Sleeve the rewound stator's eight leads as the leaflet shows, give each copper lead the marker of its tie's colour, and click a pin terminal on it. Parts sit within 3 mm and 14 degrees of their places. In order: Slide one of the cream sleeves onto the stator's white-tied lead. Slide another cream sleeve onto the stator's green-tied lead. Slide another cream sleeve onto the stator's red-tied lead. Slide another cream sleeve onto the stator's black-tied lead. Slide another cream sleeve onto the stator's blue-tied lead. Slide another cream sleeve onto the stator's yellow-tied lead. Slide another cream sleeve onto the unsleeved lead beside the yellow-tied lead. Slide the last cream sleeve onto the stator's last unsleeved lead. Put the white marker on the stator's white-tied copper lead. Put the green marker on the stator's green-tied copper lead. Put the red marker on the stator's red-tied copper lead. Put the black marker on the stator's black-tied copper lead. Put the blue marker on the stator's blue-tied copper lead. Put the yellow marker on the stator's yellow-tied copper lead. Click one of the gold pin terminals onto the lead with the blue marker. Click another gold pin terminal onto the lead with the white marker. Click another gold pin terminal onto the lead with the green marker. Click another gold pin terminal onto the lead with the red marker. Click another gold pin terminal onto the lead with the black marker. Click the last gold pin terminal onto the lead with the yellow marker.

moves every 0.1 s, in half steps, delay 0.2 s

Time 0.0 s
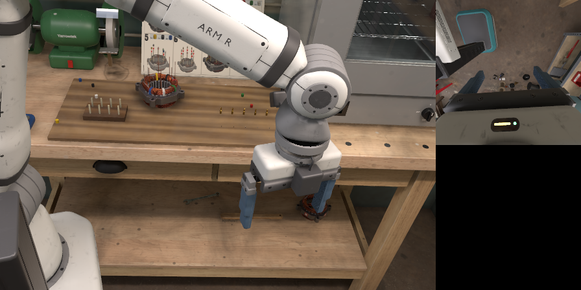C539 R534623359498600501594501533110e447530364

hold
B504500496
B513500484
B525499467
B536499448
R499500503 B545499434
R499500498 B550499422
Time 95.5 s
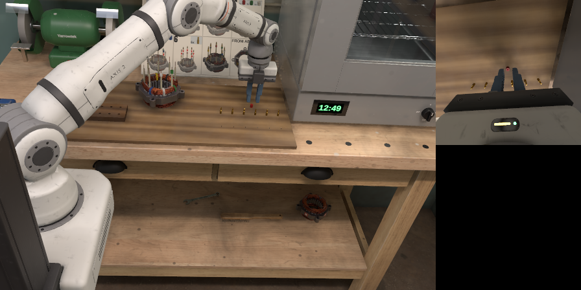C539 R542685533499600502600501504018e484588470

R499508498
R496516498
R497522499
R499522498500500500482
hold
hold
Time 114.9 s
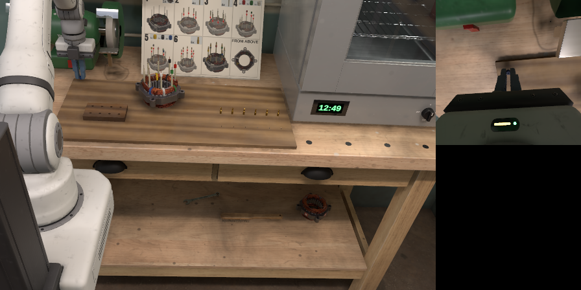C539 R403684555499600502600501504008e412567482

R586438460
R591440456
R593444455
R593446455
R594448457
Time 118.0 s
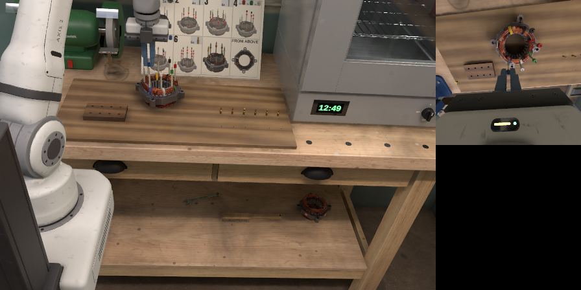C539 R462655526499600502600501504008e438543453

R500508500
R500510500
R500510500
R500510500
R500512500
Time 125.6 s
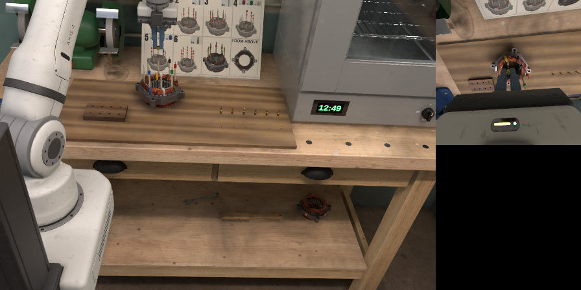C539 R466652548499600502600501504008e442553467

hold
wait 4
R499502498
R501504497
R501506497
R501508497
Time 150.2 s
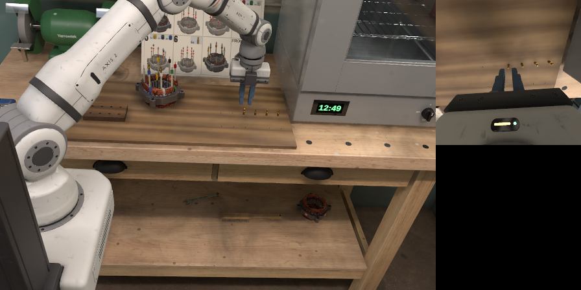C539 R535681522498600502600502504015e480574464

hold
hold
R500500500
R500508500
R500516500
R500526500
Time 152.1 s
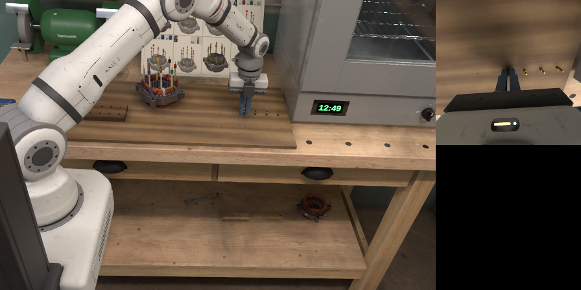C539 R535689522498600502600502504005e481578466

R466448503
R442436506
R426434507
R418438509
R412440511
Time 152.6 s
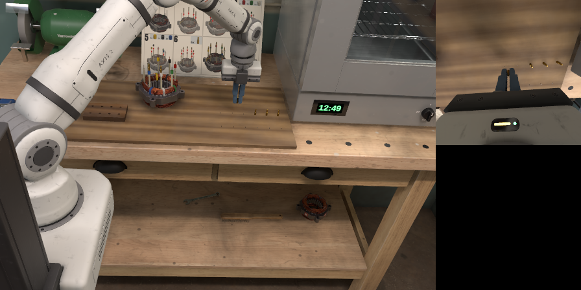C539 R525676524499600502600501504005e473567463

R409444510
R408446509
R408448509
R408448511
R408450511
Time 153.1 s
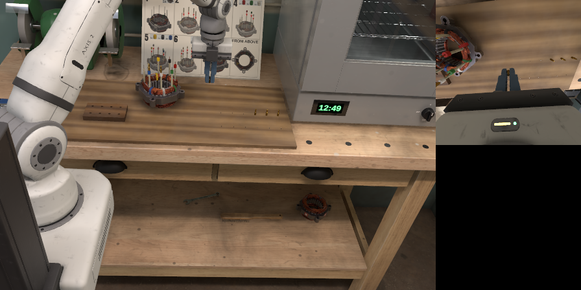C539 R504663526499600502600501504005e462556460

R409454510
R420462508
R436472508
R458488505
R479500501
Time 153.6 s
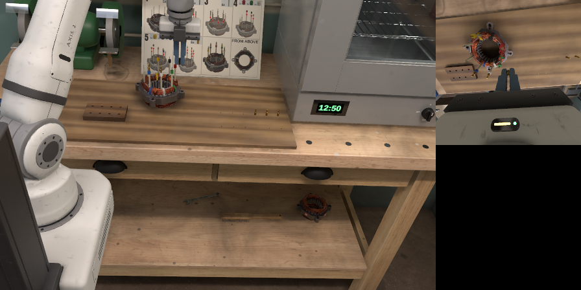C539 R482652529499600502600501504005e448547456

R493508500
R500508500
R500506500
hold
hold
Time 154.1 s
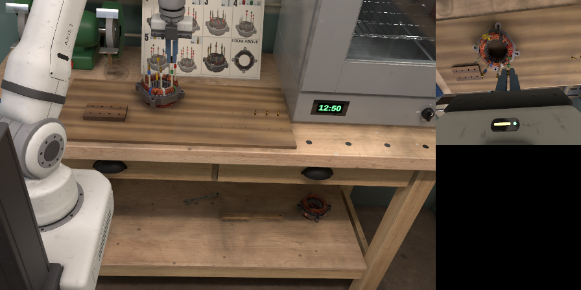C539 R478653529498600502600502504005e445546456

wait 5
R502504499
R502508499
R502510499
R500510500
R500510500
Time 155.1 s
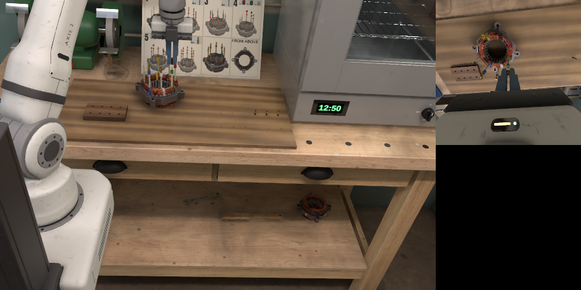C539 R478654529498600502600502504005e446546456

R500510500
R500510500
R500510500
R500510500
R500508500
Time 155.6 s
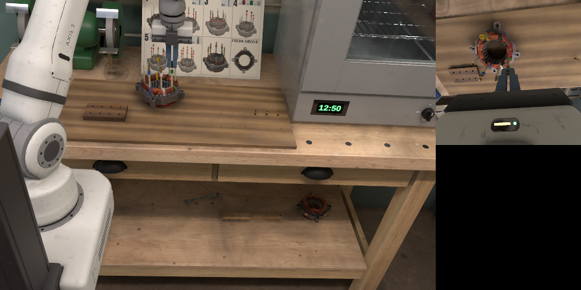C539 R478657529498600502600502504005e446547457

R500508500
R500508500
hold
hold
hold
R500500500
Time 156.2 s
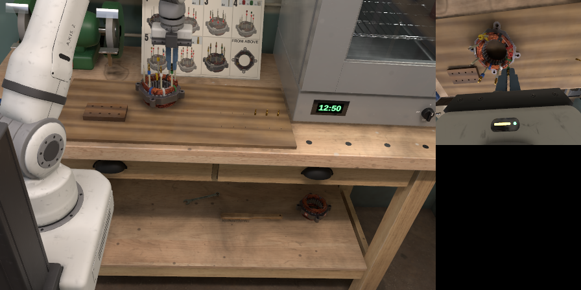C539 R478658529498600502600502504005e447548458

R500498500
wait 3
R502500499
hold
hold
R500500500500500500515
R500500500500500500510
hold
hold
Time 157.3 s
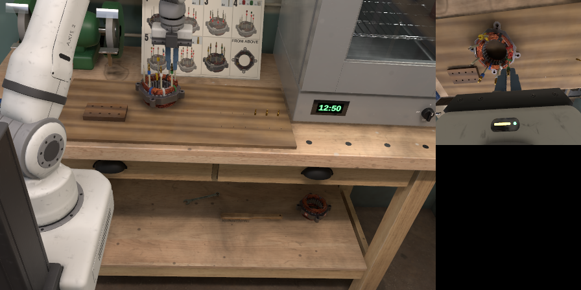C539 R478658529498600502600502504017e447548458

R500496500
R502486499
R502472499
R506456498
R518448498
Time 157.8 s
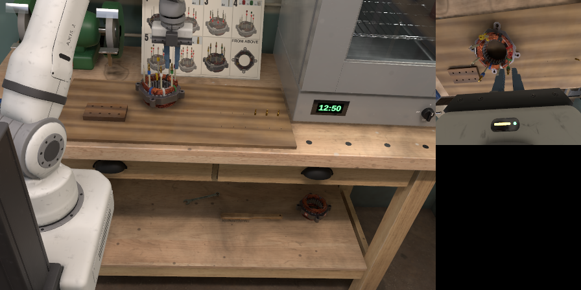C539 R478656529498600502600502504015e446547457

R547460496
R574482493
R594510492
R601526491
R601538491
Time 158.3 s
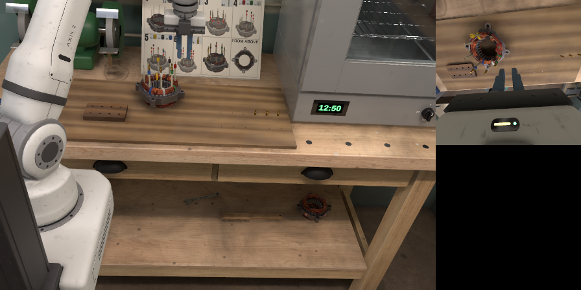C539 R489648528498600502600502504015e449546454

R601542491
R599548492
R596550491
R594554492
R593556490
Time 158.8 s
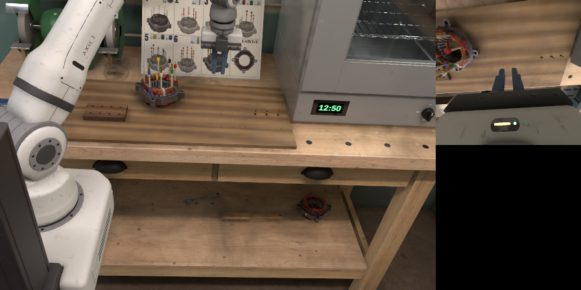C539 R515658526498600502600502504015e463556459

R592560491
R587562492
R574560493
R558554494
R533540496
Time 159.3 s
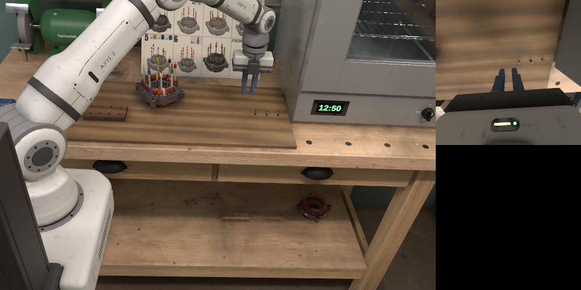C539 R539675523498600502600502504015e481574463

R513528499
R503516501
R500508500
hold
hold
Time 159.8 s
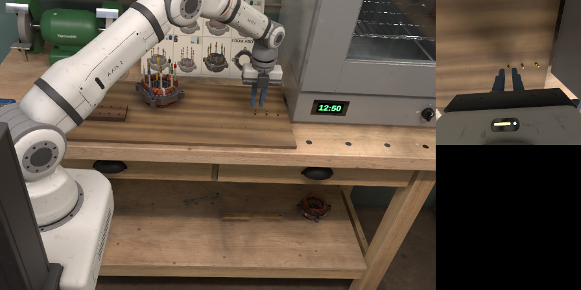C539 R544682523498600502600502504015e485580464

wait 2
R500500500
R500508500
R500516500
R500526500
R500530500
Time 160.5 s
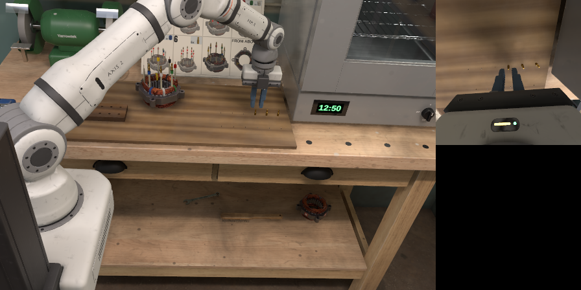C539 R544683523498600502600502504015e485580464

R499528503
R499520503500500500485
R500512500
hold
hold
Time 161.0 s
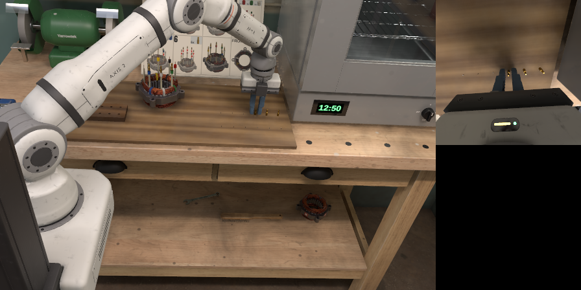C539 R544689523498600502600502504006e486584466

R500500500
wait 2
R500498500
R498486501
R492472503
R471452507
R447440510
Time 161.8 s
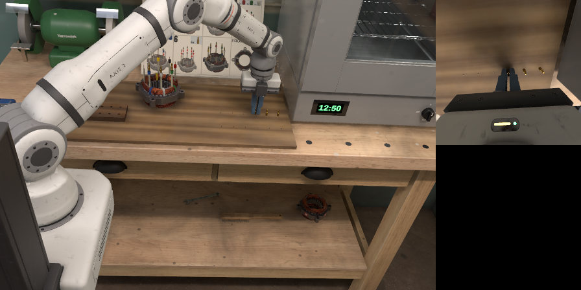C539 R543687523498600502600502504005e485582466

R425434517
R413438520
R405442522
R402444522
R400446521
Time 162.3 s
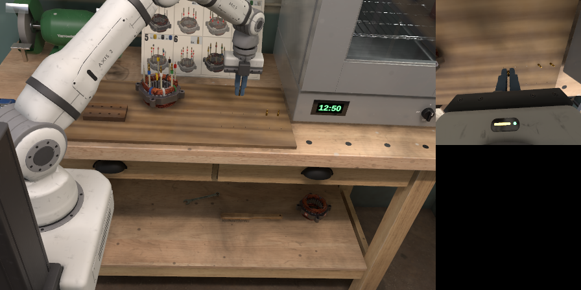C539 R525672528499600502600501504005e473567464

R400448521
R401450523
R401452523500500500500
R398454522
R402456522
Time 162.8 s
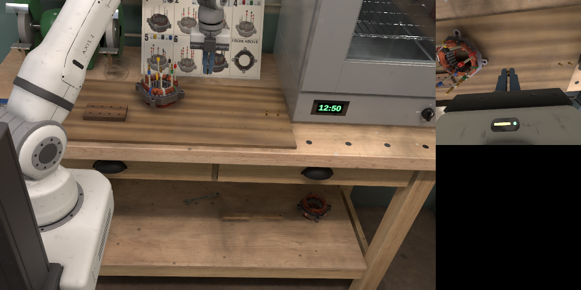C539 R500659534499600502600501504005e457556462

R416464520
R436476515
R462494508
R483504504
R496508500
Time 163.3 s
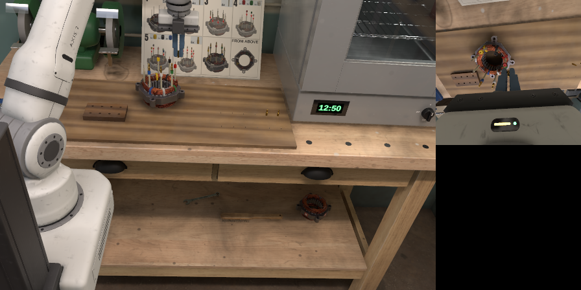C539 R481651538499600502600501504005e448551461

R498506501
hold
hold
hold
hold
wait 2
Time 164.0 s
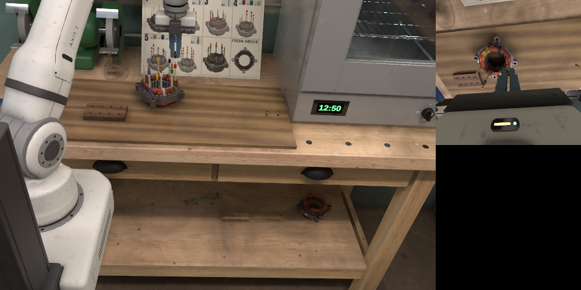C539 R480653538499600502600501504005e447551462

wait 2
R500504500
R500508500
R500512500
R500510500
R500510500
R500510500
R500510500
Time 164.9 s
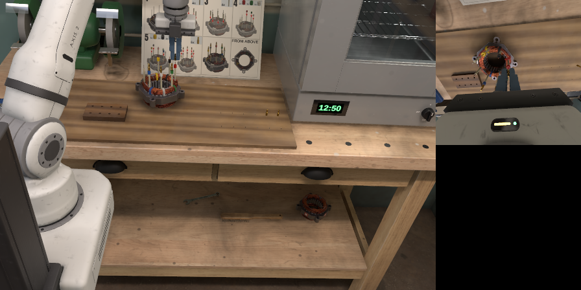C539 R480655538499600502600501504005e448552462

R500510500
R500510500
R500510500
R500508500
R500506500
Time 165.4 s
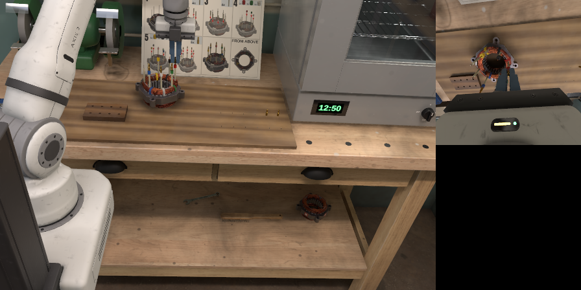C539 R480658538499600502600501504005e448553463

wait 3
R500502500
R500498500
hold
hold
R500500500
hold
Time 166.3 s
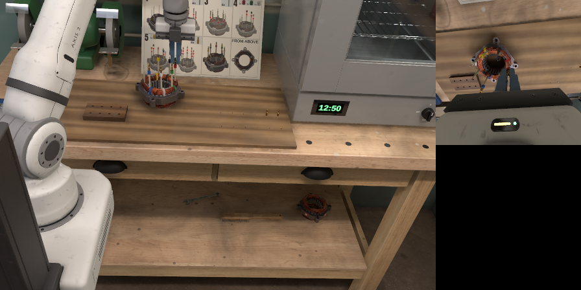C539 R480658539499600502600501504005e448553464

hold
R500500500500500500514
R500500500500500500510
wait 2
R499498498
R499488498
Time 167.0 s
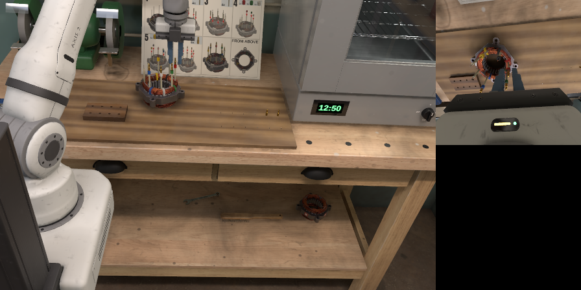C539 R480658539499600502600501504015e448553464

R502472499
R506452498
R518440495
R542448492
R570468487
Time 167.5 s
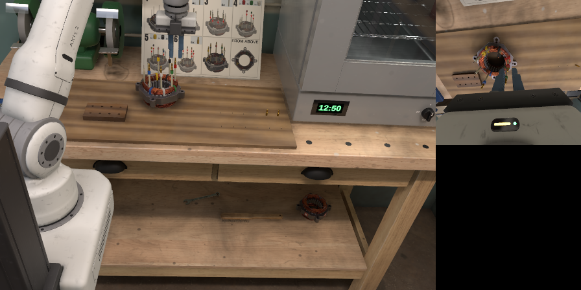C539 R481650538499600502600501504015e447550461

R591496483
R599516480
R600530479
R600536479
R599542480
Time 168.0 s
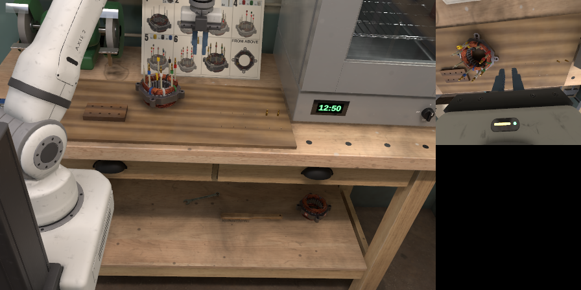C539 R500648534498600502600502504015e455552460

R597546481
R595550482
R594550480
R592552481
R591556483
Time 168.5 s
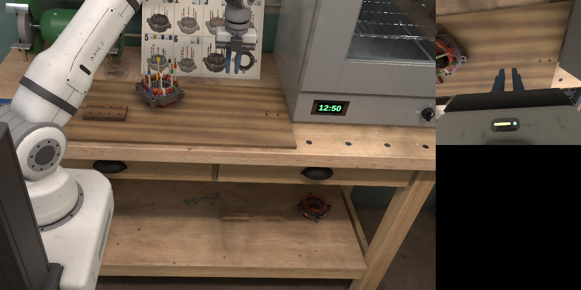C539 R525659529498600502600502504015e469563462

R588560482
R584560482
R571556485
R553550490
R529538493
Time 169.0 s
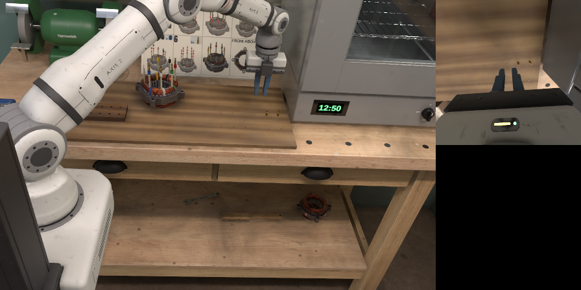C539 R547674524498600502600502504015e484578464

R512526497
R503514498
R500508500
hold
hold
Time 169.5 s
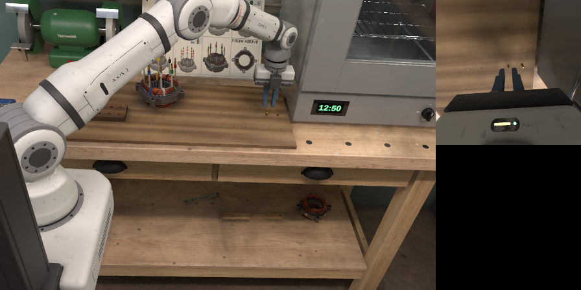C539 R553682523499600502600501504015e489587464

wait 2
R500504500
R500512500
R500522500
R500530500
R500530500
